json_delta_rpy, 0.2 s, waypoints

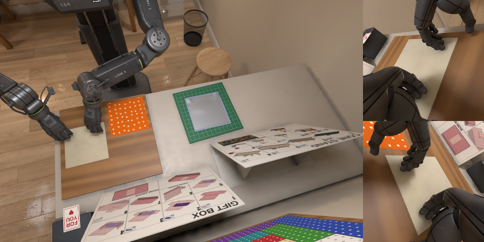R 523 -193 876, -14 -8 -99, 86 49 -16, 45, tips 13 11 104, 18 68 106, 3 68 105, -10 68 102, -23 70 92. L 522 -64 876, -14 9 -99, -85 49 17, 45, tips 13 -10 105, 17 -68 105, 3 -68 105, -11 -69 102, -23 -70 92. Base. Camera 911 150 1633, -37 16 -91, 26 96 6

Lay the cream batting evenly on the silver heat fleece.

{"right": {"position": {"x": -29.1, "y": -0.1, "z": -2.8}, "rotation": {"roll": -0.2, "pitch": 0.6, "yaw": 0.1}, "grip": 0.55, "thumb": {"thumb_x": 0.1, "thumb_y": 0.1, "thumb_z": 0.0}, "index": {"index_x": 0.0, "index_y": 0.0, "index_z": -1.0}, "middle": {"middle_x": -0.1, "middle_y": 0.0, "middle_z": -0.5}, "ring": {"ring_x": 0.0, "ring_y": 0.1, "ring_z": 0.0}, "little": {"little_x": 0.1, "little_y": 0.0, "little_z": 0.0}}, "left": {"position": {"x": -29.1, "y": -0.1, "z": -1.7}, "rotation": {"roll": 0.1, "pitch": 0.6, "yaw": -0.1}, "grip": 0.55, "thumb": {"thumb_x": 0.4, "thumb_y": 0.2, "thumb_z": 0.0}, "index": {"index_x": 0.3, "index_y": 0.1, "index_z": 0.1}, "middle": {"middle_x": 1.0, "middle_y": -0.1, "middle_z": 0.0}, "ring": {"ring_x": 0.0, "ring_y": -0.1, "ring_z": 0.0}, "little": {"little_x": 0.0, "little_y": -0.1, "little_z": 0.0}}, "base": {"forward": 0.0, "left": 0.1, "turn_left": 0.0}}
